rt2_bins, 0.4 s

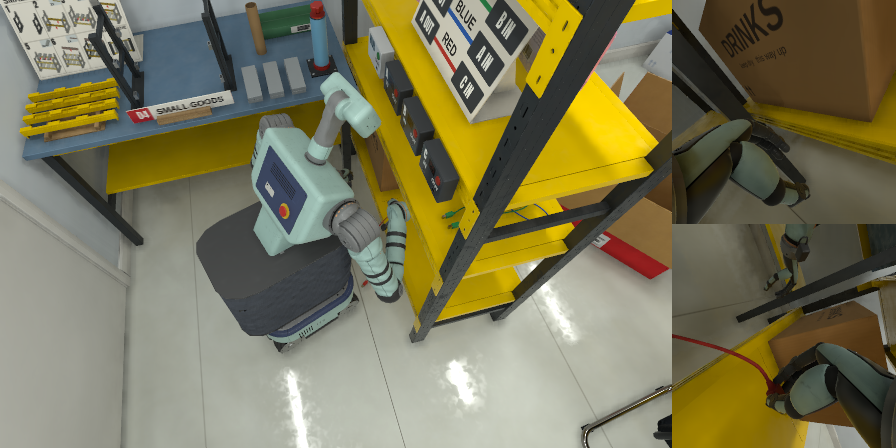R 487 -71 454, 35 -9 -93, 26 97 0, 11, tips 13 28 105, 18 51 105, 3 51 105. L 444 222 366, 22 -18 -96, -73 -69 -4, 44, tips 13 -11 105, 18 -67 105, 3 -68 105. Base. Camera -139 -680 1829, 24 44 -86, 84 -54 -5

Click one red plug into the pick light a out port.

0 128 127 128 127 128 128 255 128 128 128 128 128 128 128 128 128 128 128 128 128 128 128 116 128 128 128 128 128 128 128 128 128 93 142 122
